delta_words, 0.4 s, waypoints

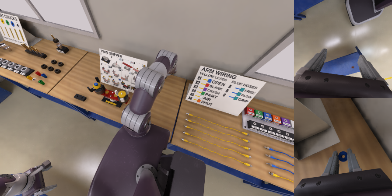R 77 742 628, -44 82 36, 60 -3 80, 26. L -498 679 -89, 0 100 0, 60 0 -80, 89. Base. Head -69 61. Camera 826, 0 87 49, 100 0 0

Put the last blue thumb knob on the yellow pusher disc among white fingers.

R left 62 up 96 near 106 tipnear 3 ccw 21 tipright 3 close 10 L left 1 near 1 tipaway 0 B500500500
